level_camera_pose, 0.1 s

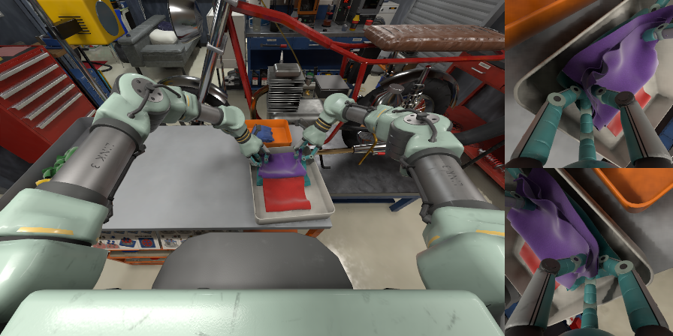R 203 554 491, -40 90 -19, 87 44 24, 1, tips 0 -11 146, 4 6 143, -5 6 143. L 44 558 465, 49 87 -5, 87 -49 5, 1, tips 0 12 148, 6 -4 146, -2 -7 146. Base. Head 0 52. Camera 1488, 0 79 61, 100 0 0
R551639373460590481587544524001t500500500i500500500m500500500 L511640366549587495587451505001t500500500i500500500m500500500 B500500500 E500500

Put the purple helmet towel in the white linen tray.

R551639373460590481587543524000t500515492i489491491m511490492 L511640366549587495587451504004t500489493i492506493m506509493
